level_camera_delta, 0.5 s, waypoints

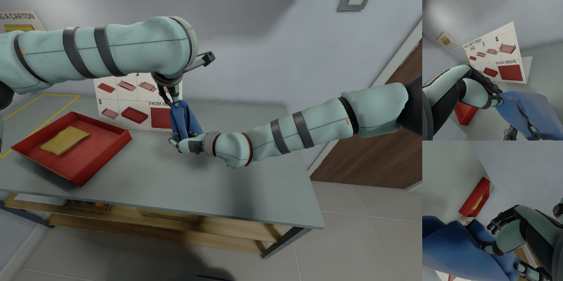R -92 346 347, -36 31 88, -93 0 -38, 26, tips 13 20 105, 18 59 105, 3 59 105. L -111 253 390, 7 99 12, 67 4 -74, 0, tips 12 -29 106, 19 -42 105, 2 -41 106. Base. Head 8 36. Camera 1314, -2 73 68, 100 3 0

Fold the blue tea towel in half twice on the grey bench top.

R500500500500500500482t500509500i500490500m500490500 L500500500t503476491i497514493m503507496 B500500500
